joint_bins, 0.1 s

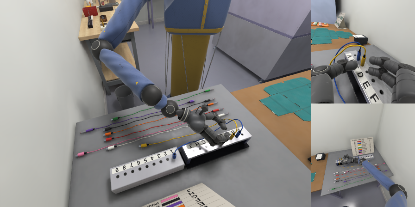R joints 52 31 -74 90 -26 14 132, 793 170 113, 11 94 -31, 99 -8 12, 26, tips 0 -25 159, 15 24 160, -15 23 160. Torso joints 793. Base. Camera 1154 -40 652, -66 -17 -73, -19 98 -5

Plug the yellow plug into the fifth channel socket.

130 133 130 134 126 128 131 44 128 128 128 128 128 128 128 128 128 127 128 128 128
